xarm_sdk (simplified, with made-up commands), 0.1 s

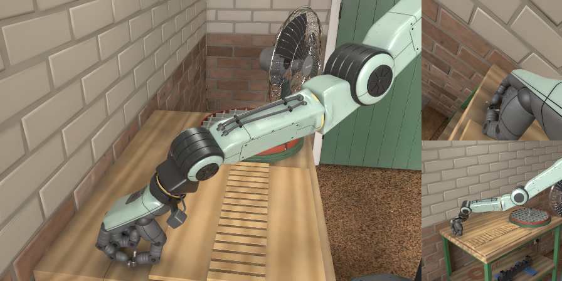R 833 171 -9, 0 0 -100, 94 -33 0, 5, tips 22 39 127, 24 73 129, 8 53 83, -13 48 74. Base. Camera 776 733 514, -14 -88 -44, -99 16 -1
arm.set_servo_cartesian([833.0, 170.6, -8.9, -179.9, 0.0, 70.8])
arm.set_gripper_position(34)
arm.move_thumb(22.4, 39.3, 126.9)
arm.move_index(24.0, 73.4, 128.9)
arm.move_middle(7.9, 52.6, 82.7)
arm.move_ring(-13.4, 48.4, 73.9)
base.move(0.0, 0.0, 0.0)

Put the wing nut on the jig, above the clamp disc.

arm.set_servo_cartesian([833.2, 170.6, -9.1, -179.9, 0.0, 70.8])
arm.set_gripper_position(22)
arm.move_thumb(22.3, 40.8, 127.0)
arm.move_index(23.9, 72.6, 128.9)
arm.move_middle(7.9, 52.6, 78.7)
arm.move_ring(-13.4, 49.4, 70.9)
